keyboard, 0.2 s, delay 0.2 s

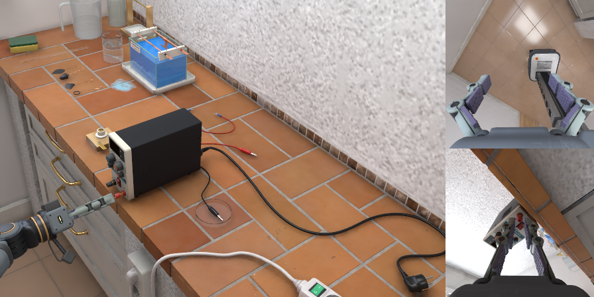R -235 884 952, 79 0 61, -42 72 55, 18. L -955 641 1015, 0 100 0, 99 0 -13, 106. Camera 908, 3 60 80, 100 -5 0

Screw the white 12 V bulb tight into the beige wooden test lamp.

-
